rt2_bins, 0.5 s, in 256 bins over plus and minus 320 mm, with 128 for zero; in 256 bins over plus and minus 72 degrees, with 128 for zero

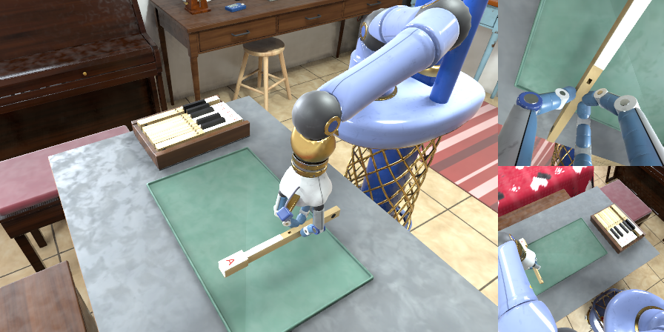R 549 311 118, 1 0 -100, -1 -100 0, 5, tips 0 -15 145, 6 7 143, -4 7 143. Base. Camera 878 666 675, -39 -65 -65, -86 52 0

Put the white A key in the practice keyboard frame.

0 129 110 128 130 128 154 198 128 128 128 128 128 128 128 128 128 128 128 128
